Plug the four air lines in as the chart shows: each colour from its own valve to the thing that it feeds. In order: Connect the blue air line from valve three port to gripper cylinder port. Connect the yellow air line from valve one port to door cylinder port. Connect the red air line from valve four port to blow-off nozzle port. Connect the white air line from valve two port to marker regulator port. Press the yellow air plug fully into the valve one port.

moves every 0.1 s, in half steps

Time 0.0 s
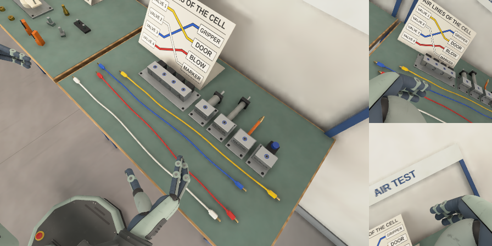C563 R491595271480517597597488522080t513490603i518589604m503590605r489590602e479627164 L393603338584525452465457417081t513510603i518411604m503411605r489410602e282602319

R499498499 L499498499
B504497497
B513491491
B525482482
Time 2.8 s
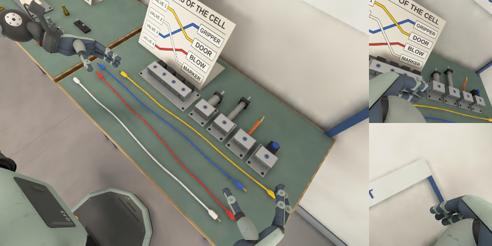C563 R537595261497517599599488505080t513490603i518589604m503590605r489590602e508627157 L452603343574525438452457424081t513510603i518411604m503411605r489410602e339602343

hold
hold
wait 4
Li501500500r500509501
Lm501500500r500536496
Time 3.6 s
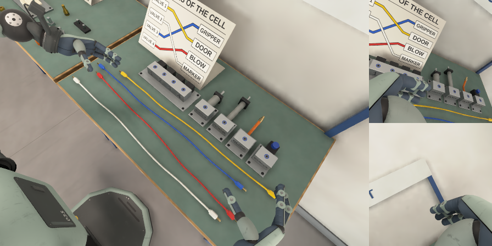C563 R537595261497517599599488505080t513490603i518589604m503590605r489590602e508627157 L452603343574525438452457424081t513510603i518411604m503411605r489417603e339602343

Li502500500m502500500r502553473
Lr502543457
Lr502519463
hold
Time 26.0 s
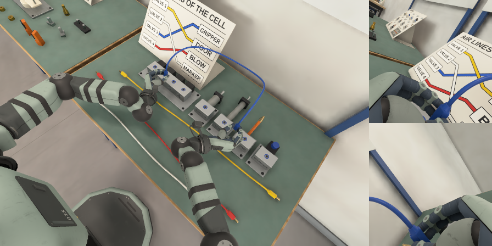C563 R553650320562510578578501437011t513525605i520549605m505549604r491536547e527631232 L490655381574516565566496425010t512474604i520451605m504450605r492464547e407641349

hold
hold
hold
L507506502503496497500
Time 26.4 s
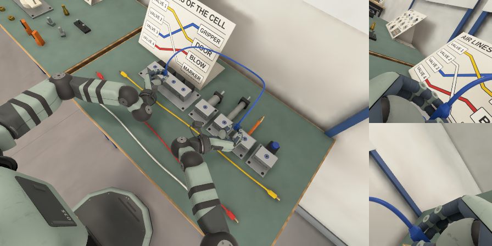C563 R553650320562510578578501437011t513525605i520549605m505549604r491536547e527631232 L490655381574515565566496425010t512474604i520451605m504450605r492464547e407641349

L518514508506494495500
L528518509507492496500
L531518512507492496500
L525520509506492495500
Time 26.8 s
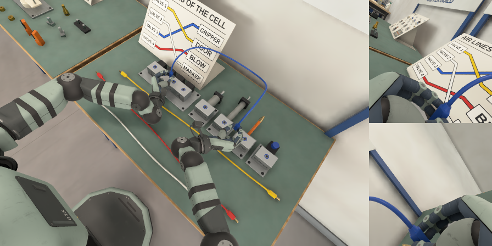C563 R553650320562510578578501437011t513525605i520549605m505549604r491536547e527631232 L496659384571510570571498429010t512474604i520451605m504450605r492464547e415637346

L517518506506494495500
Rt500522491i499492497m499491496 L507514502504496496500
R497498500 L499510499
L496510498
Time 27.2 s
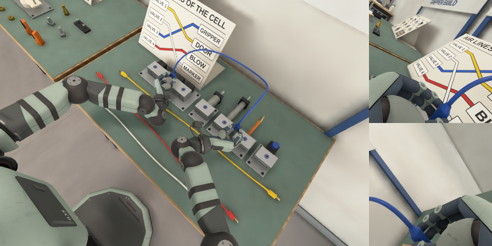C563 R553650320562510578578501437010t512526604i520549605m505549604r491536547e527631232 L498662384569506572572497431010t512474604i520451605m504450606r492464547e420637343

L496510498
L499508499
L499508499
hold
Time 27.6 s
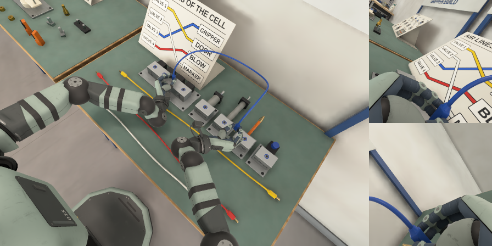C563 R553650320562510578578501437010t512526604i520549605m505549604r491536547e527631232 L498665384569506572572497431010t512474604i520451605m504450606r492464547e420637343

L496502498
hold
hold
hold
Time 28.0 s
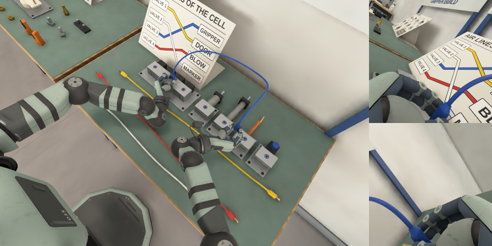C563 R553650320562510578578501437010t512526604i520549605m505549604r491536547e527631232 L498665384569506572572497431010t512474604i520451605m504450606r492464547e420637343

L497504500
L497506500
L497506497
hold
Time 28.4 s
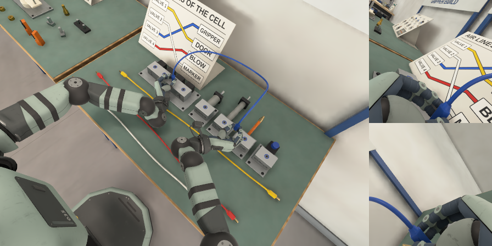C563 R553650320562510578578501437010t512526604i520549605m505549604r491536547e527631232 L497665384569506572572497431010t513474604i520451605m504450606r492464547e420637343

hold
hold
L499504499
L500506497
L500510497
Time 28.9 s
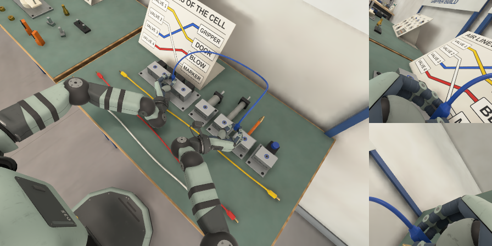C563 R553650320562510578578501437010t512526604i520549605m505549604r491536547e527631232 L498666384569506572572497431010t513474604i520451605m504450606r492464547e421637343

L500510497
hold
hold
Rt502522492i498491497
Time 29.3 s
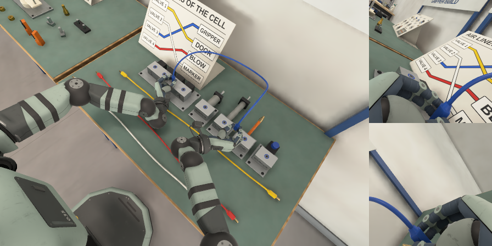C563 R553650320562510578578501437010t512526604i520549605m505549604r491536547e527631232 L498667384569506572573497431010t513474604i520451605m504450606r492464547e421638342

hold
L500504497499500501500t500475489i497512495m500511494
L500504497494500505500t502466482i496517492m500516491
L497504497491502508500t502465481i497518492m499517491
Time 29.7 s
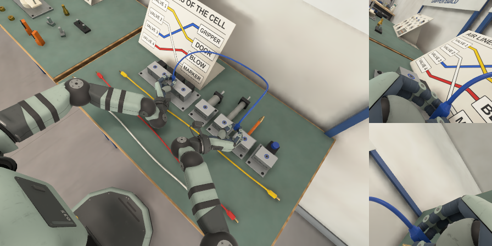C563 R553650320562510578578501437010t512526604i520549606m505549604r491536547e527631232 L498666385568508573573498432009t513473604i517450605m503450605r492464547e421638342

L499508496493502507500t503465481i499519492m501519490
L500512494
L500512494t502465480m498517491
L500512494
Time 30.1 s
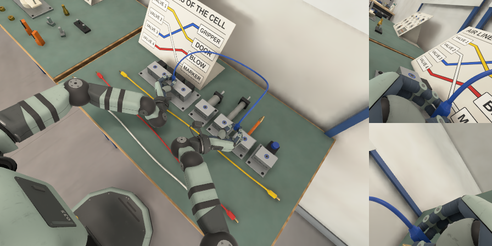C563 R553650320562510578578501437010t512526604i520549606m505549604r491536547e527631232 L498667384569511572573498431009t514473604i521451605m506450606r492464547e421638342

L500514497
L500514497
L499516496
L500518494
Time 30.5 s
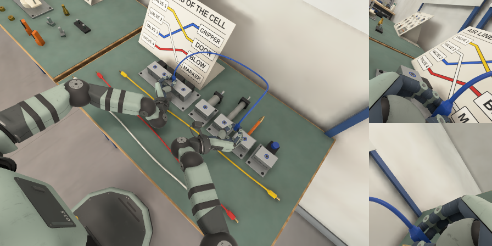C563 R553650319562510578578501437010t512526604i520549606m505549604r491536547e527631232 L498668384568511572573497431009t515472604i522451605m509450606r492464547e421638342

L502520496
L502520496
Lt503465481m495519489
L500514494
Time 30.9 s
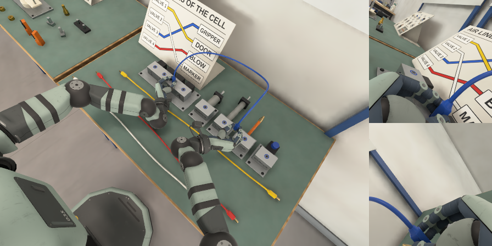C563 R553650320562510578578501437010t512526604i520549606m505549604r491536547e527631232 L498669384568511572573497431009t516472604i522451605m508450606r492464547e421639342

hold
hold
L502506496
L500500497
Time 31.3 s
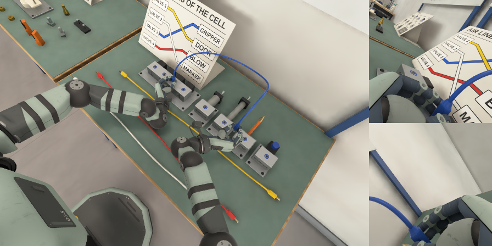C563 R553650320562510578578501437010t512526604i520549606m505549604r491536547e527631232 L498669384568511572573498431009t516472604i522451606m507450606r492464547e421639342

L497494497
Rm500492496 L497490497
hold
hold
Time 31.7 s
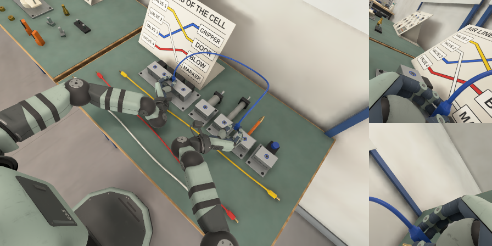C563 R554650320562510578578501437011t512526604i520549606m505549604r491536547e527631232 L498668384569513572572498431009t515472604i521451606m506450606r492464547e420639342

L497492497
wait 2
L497496497t503465481i495519491
L497498497t502473488i496514494m499515493
L497500497t501490497i499505498m500505498
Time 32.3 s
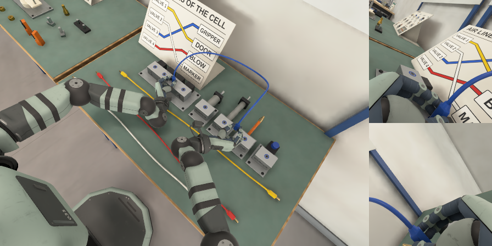C563 R553650320562510578578501437011t512526604i520549606m506549604r491536547e527631232 L498668384569512572572497431009t513472604i520451606m506450606r492464547e420639342

Lt501500500i502500500m499500500
Lt500500499i501499500m498499500
Lt500500499m499499500
Li500499500
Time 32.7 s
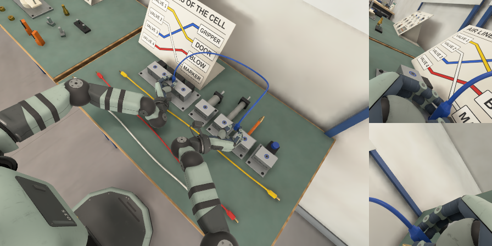C563 R553650320562510578578501437011t512526604i520549606m506549604r491536547e527631232 L498668384569512572572497431014t514475604i521449606m506448606r492464547e420639342

Lt500502500i500497500m500498500
Lt500506500i500493499m500494499r500501502
Lt499509500i499491499m500490498r500501504
Lt499506501i499493500m500493500r500502505
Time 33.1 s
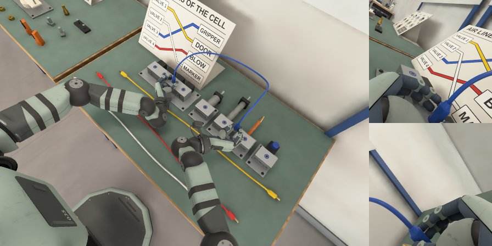C563 R553650320562510578578501437011t512526604i520549606m506549604r491536547e527631232 L498668384569512572572498431028t513481604i521441605m506440605r492465550e420639342

Lm500497500r500501505
hold
Lr500500503
Lt500499500
L499496499
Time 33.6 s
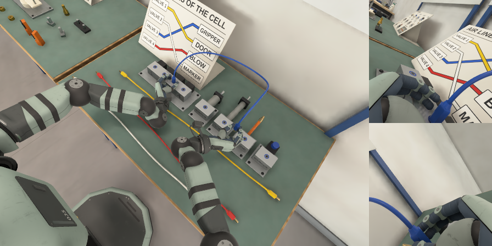C563 R553650320562510578578501437011t512526604i520549606m506549604r491536547e527631232 L498668384569512572572498431031t513482605i520439605m506439605r492466555e420639342

hold
L496496496
L488498490
L481498482
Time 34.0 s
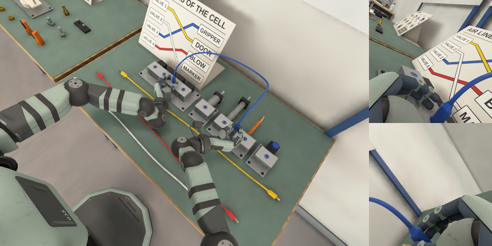C563 R553650320562510578578501437011t512526604i520549606m506549604r491536547e527631232 L497668383569512572572498431030t513482605i520439605m506439605r492466556e420639343

L475490479498506504500
L470480476498512510500
R491498503 L455472482497520517500e444508528
R487498507 L445466491494526522500e425504535
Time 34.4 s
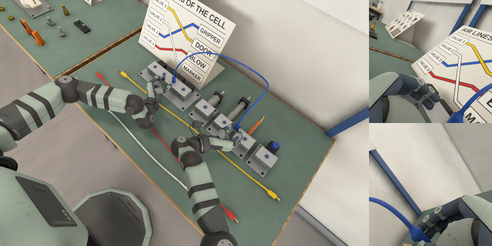C563 R553650320562510578578501437011t512526604i520549606m506549604r491536547e527631232 L490664378575521563564502423030t513482605i520439605m506439605r492466556e410642347

R483496514 L438462507494528522500
R477496519501502499500 L434460518494528522500
R474498519 L434460524494528522500
R475498518 L436460525495528524500
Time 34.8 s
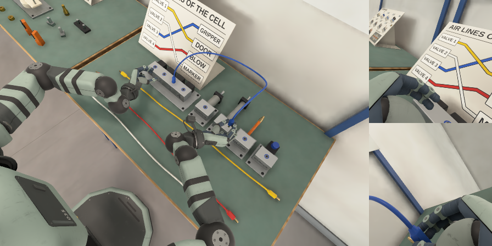C563 R548650324563509577577500437011t512526604i520549606m506549604r491536547e525632237 L476656382582537545545508411030t513482605i520439605m506439605r492466556e390636355

R477498516 L436462525495526524500
R477498516501500499500t503522491i498490496m499492497 L434462524494526525500
R477498516 L436462522491528525500
R475496518 L439464522492530524500
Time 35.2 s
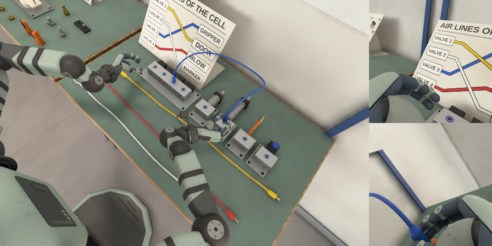C563 R543649328563508577577500437010t513526604i519549606m505550605r491536547e523633242 L462649387581553526525510404030t513482605i520439605m506439605r492466556e368616357

R475498518 L444468520498528524500
R478500518503502500500 L450474520504524524500
R480502516 L458486517512520524500
R480506516 L466498516518518525500
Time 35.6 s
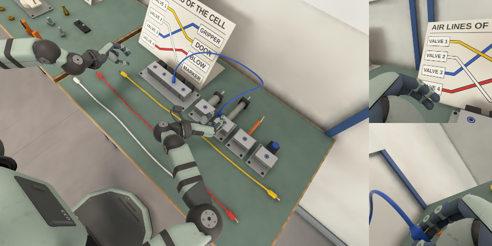C563 R538650333564508577577501436010t513526604i519549606m505550605r491536547e520634247 L452646391573566516506518402030t513482605i520439605m506439605r492466556e351614352

R478508515 L470504515522516526500
R478508515 L470502515523516525500
R480508514501500499500 L468502513523516525500
R478508515t501521492 L470504512523516525500
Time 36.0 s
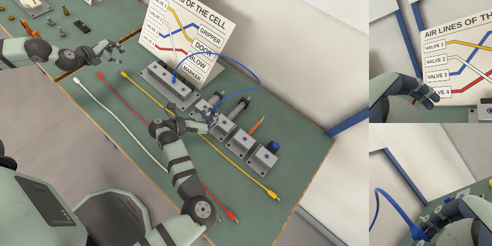C563 R534652336564507577577501436010t513526604i519550606m505550605r491536547e517635252 L445647394562576520489534406030t513482605i520439605m506439605r492466556e345616349

R478508515 L470504512523516525500
R480510516 L470508512523516525500
R480510516 L469524508523516525500
R478508515 L469542502523516525500
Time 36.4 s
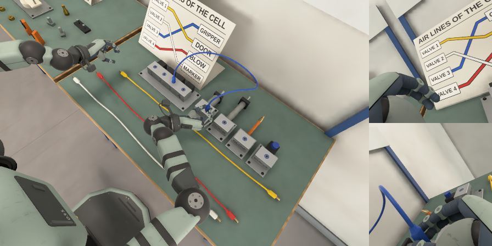C563 R529654341564507577577501436010t513526604i519549606m505550605r491536547e513636256 L438651397550582527471546416030t513482605i520439605m506439605r492466556e339618346

R478508515501502499500 L469558496523516525500
R480508514 L471564492523514525500
R483508511 L475556491519512520500
R489506505 L482540492514510515500
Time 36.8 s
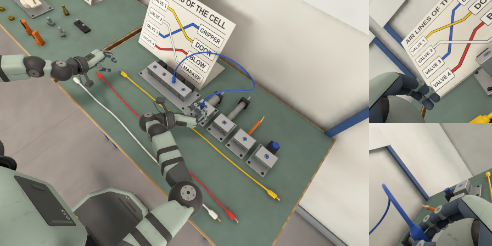C563 R525656344565506576576501435010t513526604i519549606m505550605r491536547e509638261 L432664397539585536456551427030t513482605i520439605m506439605r492466556e334621342

R496502501 L490520495
hold
R500498497
hold
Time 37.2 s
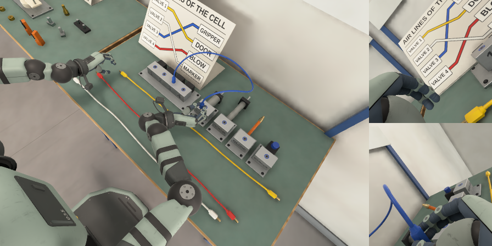C563 R525656344565506576576501435010t513526604i519549606m505550605r491536547e508638261 L431666397538585536454552428030t513482605i520439605m506439605r492466556e333622342

hold
hold
L502498496
R500498494 L503496494
Rt500520492
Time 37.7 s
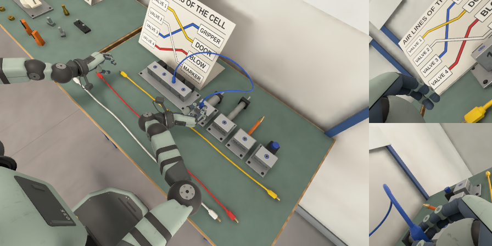C563 R525656344565506576576501435010t513526604i519549606m505550605r491536547e508638261 L431666396538585536454552428030t513482605i520439605m506439605r492466556e333622342

hold
hold
hold
hold
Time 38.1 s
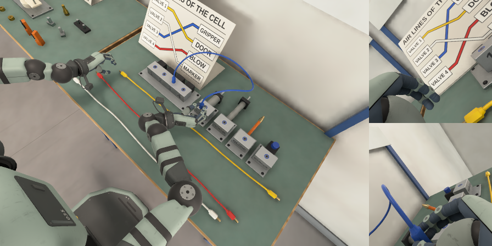C563 R525656344565506576576501435011t512526604i519549606m505550605r491536547e508638261 L431666396538585536454552428030t513482605i520439605m506439605r492466556e333622342

R510506507
R518512519
R523516528
R526520530499500499500
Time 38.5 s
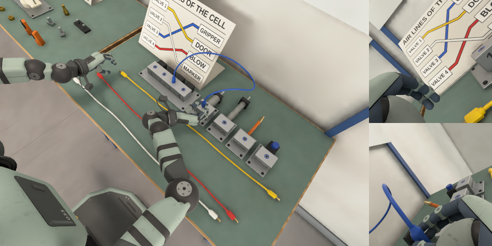C563 R528659348565506576576501435011t512526604i519549606m505550605r491536547e506638264 L432666396538585536454552428030t513482605i520439605m506439605r492466556e333622342

R523522525
R515520516 L500498497
R508516506499498501500
R503510500
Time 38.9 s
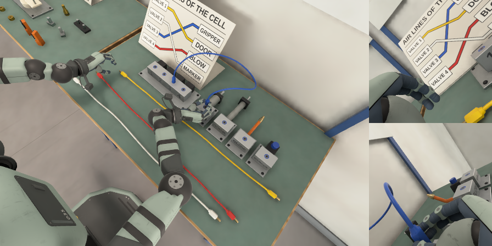C563 R532663353564507576576500435011t512526604i519549606m505550605r491536547e502638267 L431666397538585536454552428030t513482605i520439605m506439605r492466556e333622342

R502508496
R499508496
R500510497
R499510499
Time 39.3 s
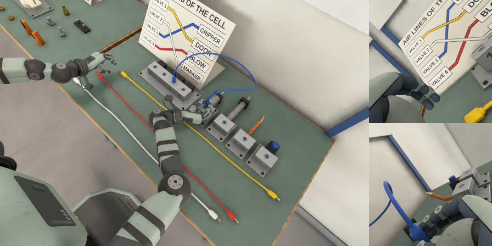C563 R532665352564507576576500435011t513526604i519549606m505550605r491536547e502639267 L431666396538585536454552428030t513482605i520439605m506439605r492466556e333622342

hold
R500508497
hold
hold
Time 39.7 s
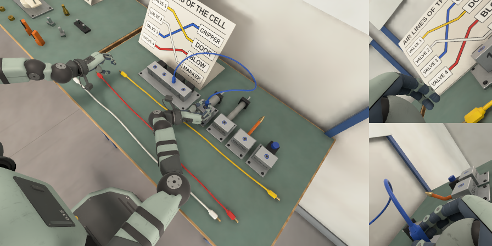C563 R532665352565506576576500435011t514526604i520549606m505550605r491536547e501639267 L431666396538585536454552428030t513482605i520439605m506439605r492466556e334622342

hold
R500498500
R500488500
R500488497
